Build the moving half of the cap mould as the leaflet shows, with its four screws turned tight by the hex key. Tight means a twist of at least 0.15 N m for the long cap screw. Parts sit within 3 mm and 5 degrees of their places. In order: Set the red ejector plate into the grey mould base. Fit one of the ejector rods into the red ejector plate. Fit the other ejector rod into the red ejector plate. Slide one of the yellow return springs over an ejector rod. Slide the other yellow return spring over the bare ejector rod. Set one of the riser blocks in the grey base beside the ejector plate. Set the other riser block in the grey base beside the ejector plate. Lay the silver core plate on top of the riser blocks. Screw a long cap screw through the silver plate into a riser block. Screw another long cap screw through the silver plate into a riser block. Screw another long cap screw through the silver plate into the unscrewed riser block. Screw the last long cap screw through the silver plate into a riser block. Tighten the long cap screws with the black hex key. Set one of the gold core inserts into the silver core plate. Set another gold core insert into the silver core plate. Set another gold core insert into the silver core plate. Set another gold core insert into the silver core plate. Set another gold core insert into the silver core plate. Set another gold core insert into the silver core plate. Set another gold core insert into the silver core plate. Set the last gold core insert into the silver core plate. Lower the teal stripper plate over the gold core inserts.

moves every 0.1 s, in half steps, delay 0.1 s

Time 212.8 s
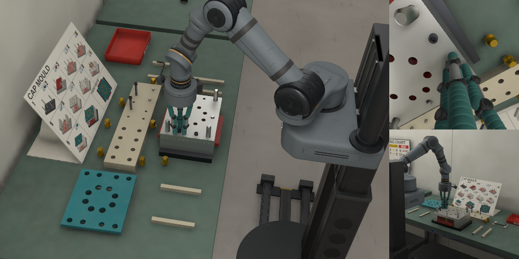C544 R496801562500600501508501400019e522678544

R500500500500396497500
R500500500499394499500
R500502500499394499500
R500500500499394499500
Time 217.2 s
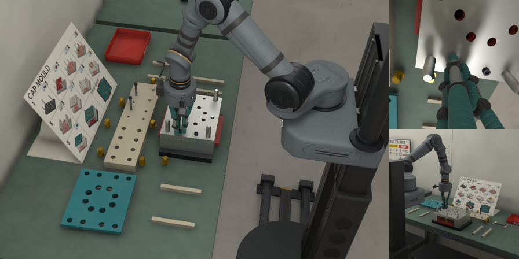C544 R496802562501600501581499559012e518676547

R501498501501606501500
R501498501501606501500
R501498501501606501500
R500498500501606501500
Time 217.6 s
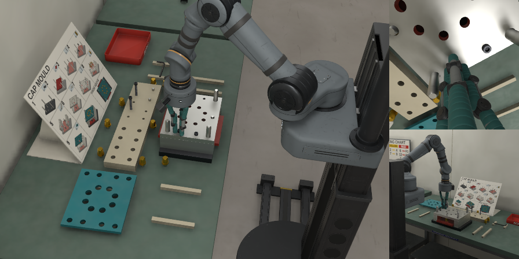C544 R496802562500600501599500483012e520677546

R500498500501604501500e514506488
R500498500501606501500
R501498501501606501500
R501498501501606501500
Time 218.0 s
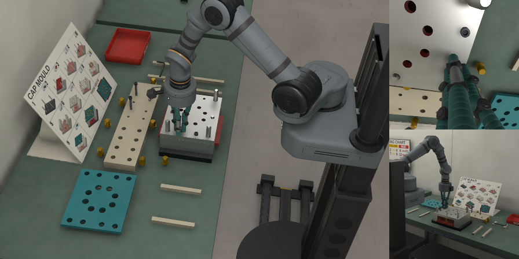C544 R496802562500600501557501418012e522678545

R500498500501602501500
R500498500501580501500
R500498500500550500510
R501498501500508500506
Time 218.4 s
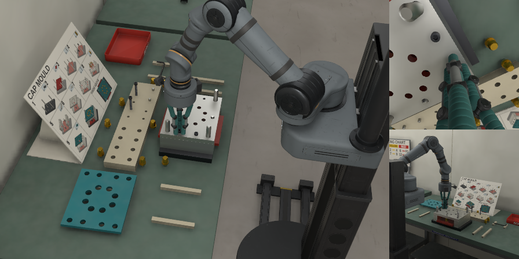C544 R496802562500600501495501400012e523679544

R501498501500470500500
R500500500500434500500
R499500499500406497500
R499500499500396497500
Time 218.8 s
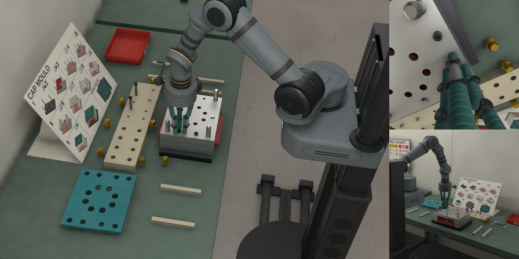C544 R496801562500600502525502403019e522678544

R500500500499394499500
R500500500499394499500
R500500500499394499500e499498501
R500502500499394499500
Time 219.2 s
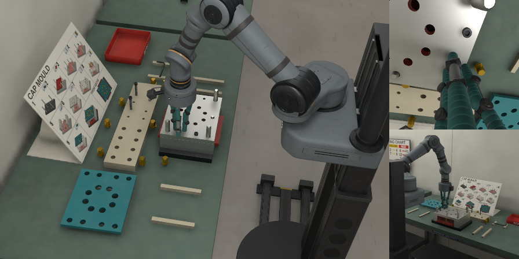C544 R496801562500600502587500450019e520677545

R501502499499394499500
R500500500499394499500
R499500501499394499500
R501500501499394499500
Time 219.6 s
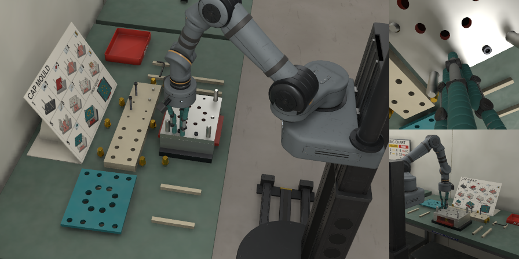C544 R496801562500600501596499527019e519676546

R500500500500394500500
R500500500499394499500
R500500500499394499500
R500500500499394499500
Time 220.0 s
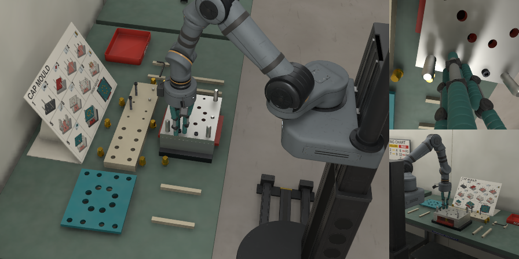C544 R496801562500600502548499588019e517674548

R500500500499394499500
R500500500499394499500
R500500500499394499500
R500500500500392497500e492498503
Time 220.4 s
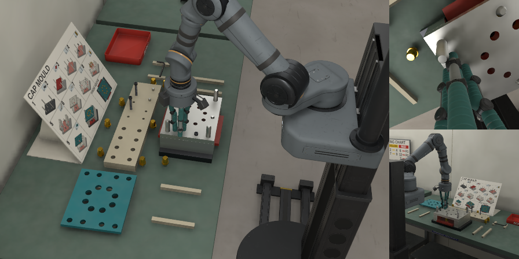C544 R496801562500600501471499596019e514673550

R500500500501394499500
R500500500500394500500
R500500500499394499500
R499500501499394499500
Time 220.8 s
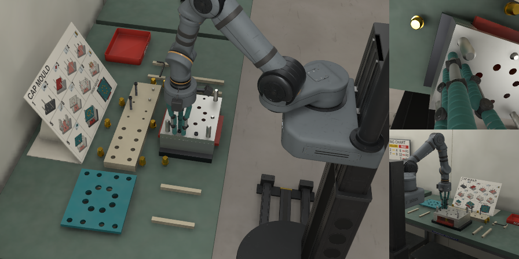C544 R496801562500600502411499546019e512672552

R500500500499400499500
R501500499499420499500
R500500500500448500500
R500500500500474500500
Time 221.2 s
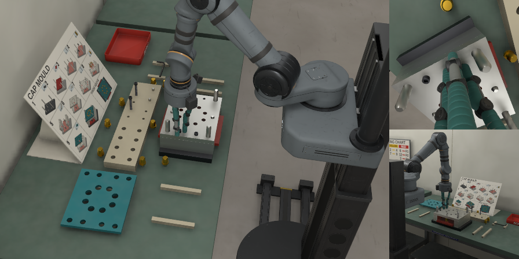C544 R496801562500600501402500482019e510671554

hold
hold
R500500500500518500493e510504493
R500500500500540500500
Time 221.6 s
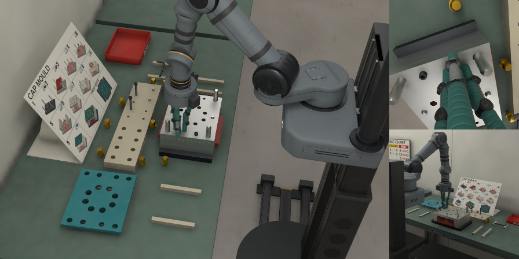C544 R496801562500600501403500477019e511672553

R501500499500570500500
R501500501501594501500
R501500501501604501500
R501500501500606500500
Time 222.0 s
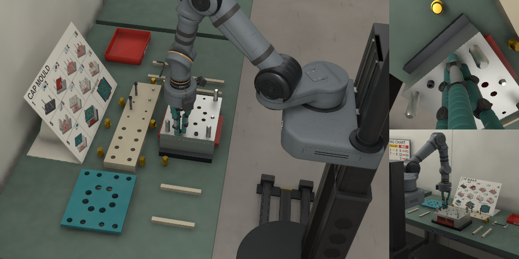C544 R496802562500600502405499532013e513672551

R501500501500606500500
R501500501501606501500
R501498501500606503500
R501498501500606503500
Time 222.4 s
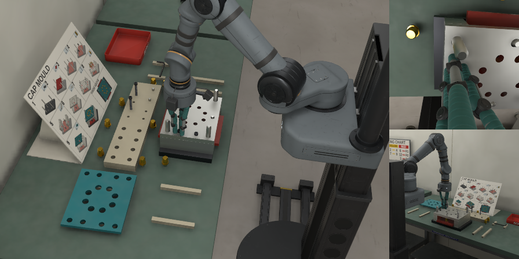C544 R496802562500600502457499590013e515674550

R501498501501606501500
R501498501501606501500
R501498501501606501500e515508487
R501498501499606501500
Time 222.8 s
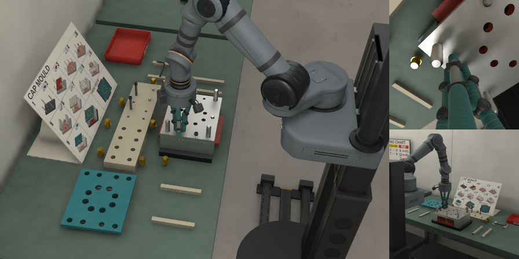C544 R496802562500600502534498594013e517675548

R500498500500606503500
R501498501501606501500
R501498501501606501500
R501498501501606501500
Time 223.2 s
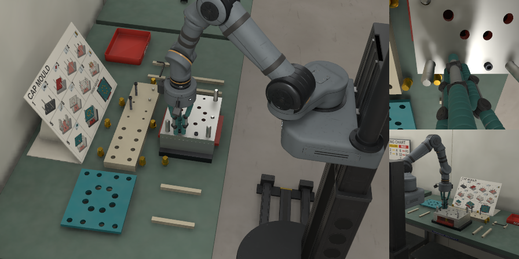C544 R496802562500600501591499542013e519676547

R501498501501606501500
R500498500501606501500
R500498500501606501500
R501498501501606501500
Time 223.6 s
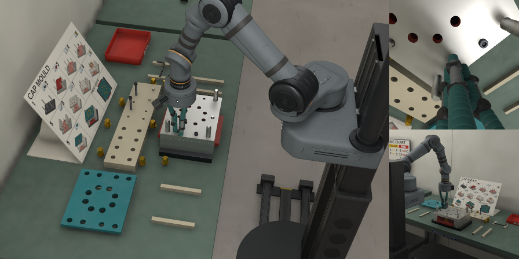C544 R496802562500600501593500465013e520677545

R501498501501606501500
R501498501501606501500
R500498500501606501500
R500498500501602501500
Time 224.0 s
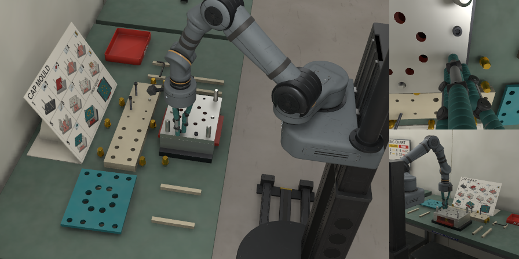C544 R496802562500600502541501409012e522678544

R500498500501580501500
R501498501500550500506
R501498501500510500500
R500498500500472500500
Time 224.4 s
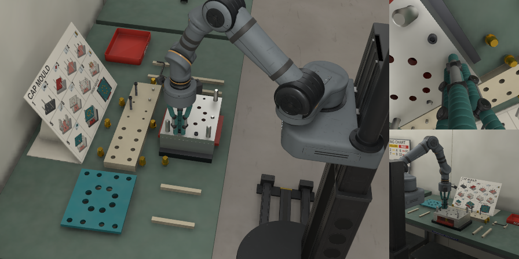C544 R496801562501600501492501400016e522678544

R499500499500432500500
R500502500499406499500
R500502500499396499500e497502503
R500500500499394499500
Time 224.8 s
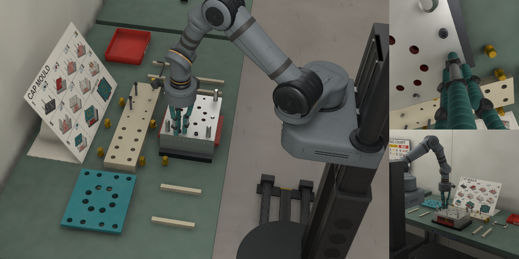C544 R496802562500600501544501410019e521678545

R501500499500394500500
R500500500500394500500
R499500501499394499500
R500500500499394499500
